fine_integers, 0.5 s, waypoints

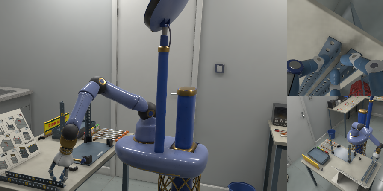R 336 475 45, 26 0 -97, -2 100 0, 22, tips 0 -19 147, 17 9 146, -16 10 146. Base. Camera -469 1615 738, 32 -93 -20, -94 -33 3
33618,47532,4543,-316,28795,-1,2194,0,-1885,14682,1658,947,14637,-1631,970,14649,0,0,0

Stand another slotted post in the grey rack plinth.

33752,47548,2199,-275,28786,44,2218,0,-1885,14687,1668,947,14633,-1596,955,14686,0,0,0
